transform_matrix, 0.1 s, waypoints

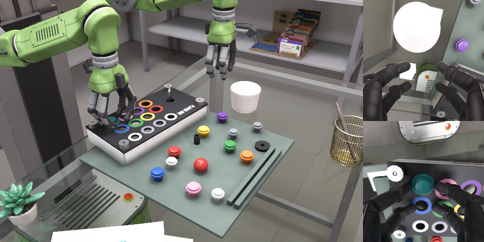R 352 -74 71, 3 -1 -100, 11 99 -1, 37, tips 19 -27 147, 18 27 146, -18 21 145, -18 -20 145. L 495 229 119, 0 0 -100, 16 -99 0, 40, tips 19 28 147, 18 -28 147, -18 -28 147, -18 28 147. Base. Camera 912 -600 551, -47 69 -55, 84 55 -2
right matrix: -0.994 0.109 0.030 0.352 0.109 0.994 -0.009 -0.074 -0.031 -0.006 -0.999 0.071; gripper: 0.037; thumb: 0.019 -0.027 0.147; index: 0.018 0.027 0.146; middle: -0.018 0.021 0.145; ring: -0.018 -0.020 0.145
left matrix: 0.987 0.158 -0.001 0.495 0.158 -0.987 0.002 0.229 0.000 -0.002 -1.000 0.119; gripper: 0.040; thumb: 0.019 0.028 0.147; index: 0.018 -0.028 0.147; middle: -0.018 -0.028 0.147; ring: -0.018 0.028 0.147
base: 0.000 0.000 0.000

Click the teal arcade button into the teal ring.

right matrix: -0.994 0.109 0.025 0.352 0.109 0.994 -0.008 -0.074 -0.026 -0.005 -1.000 0.070; gripper: 0.039; index: 0.018 0.026 0.147; middle: -0.018 0.025 0.146; ring: -0.018 -0.025 0.146
left matrix: 0.987 0.158 -0.001 0.495 0.158 -0.987 0.002 0.229 0.000 -0.002 -1.000 0.118; index: 0.018 -0.027 0.147; middle: -0.018 -0.027 0.147; ring: -0.018 0.027 0.147
